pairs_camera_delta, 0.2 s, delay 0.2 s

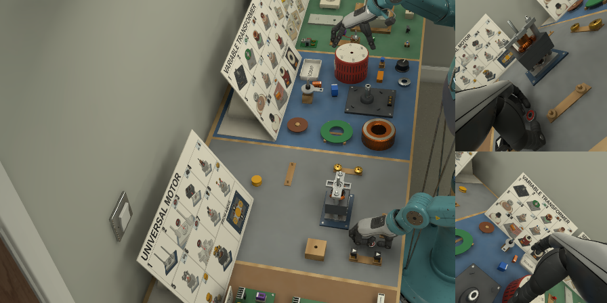R 390 -332 1969, 10 69 72, -96 -13 25, 96, tips 15 -12 123, 21 106 124, 4 106 125. L 381 251 1697, 9 68 72, 96 12 -24, 18, tips 17 -23 107, 17 -70 107, 6 -43 75. Base. Camera 2280, -10 -69 -72

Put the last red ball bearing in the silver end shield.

R: position x=+0 y=+0 z=+0 | L: position x=+1 y=-2 z=-3 rotation rx=+0.0 ry=+0.0 rz=+0.0 grip=+1 thumb thumb_x=+1 thumb_y=+0 thumb_z=-1 index index_x=-1 index_y=-1 index_z=+1 middle middle_x=+0 middle_y=+0 middle_z=+0
